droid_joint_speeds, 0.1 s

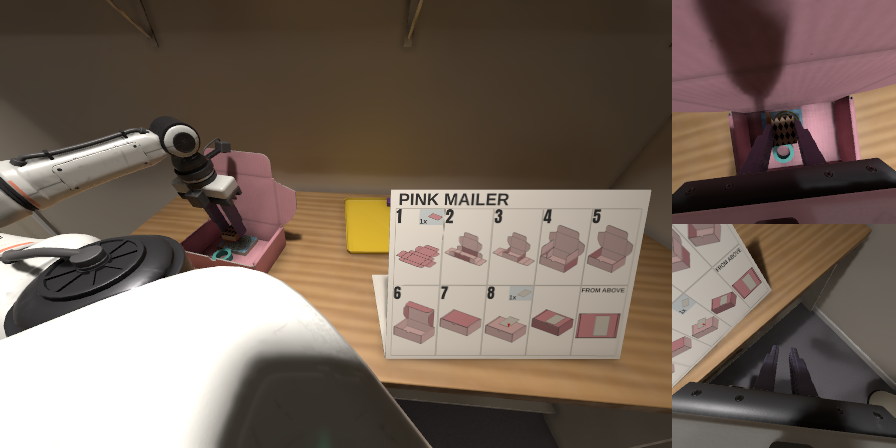R joints 108 50 -90 126 -93 84 -102, 437 -159 959, 37 8 -92, 0 -100 -9, 20. L joints 89 135 -83 119 89 -84 24, 167 607 886, 16 13 -98, 64 -77 0, 39. Torso joints 281. Base. Head 54 38. Camera 120 70 1263, 46 64 -61, 81 -58 0

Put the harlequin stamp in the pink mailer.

[0.00, 0.00, 0.00, 0.00, 0.00, 0.00, 0.00, 0.84, 0.14, -0.01, -0.32, 0.00, -0.20, 0.14, 0.02, 0.77, 0.000, 0.000, 0.000, 0.00, 0.00, 0.00]
